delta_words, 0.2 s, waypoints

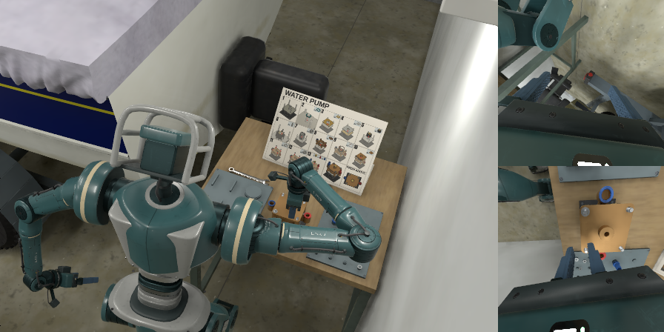R 223 1326 1063, 0 100 1, 20 0 98, 25. L -522 1726 1025, 61 64 46, -79 46 41, 110. Base. Camera 2283, 4 72 69, 100 -6 0

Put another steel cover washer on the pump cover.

R right 40 down 14 near 28 ccw 8 L down 1 B500501500
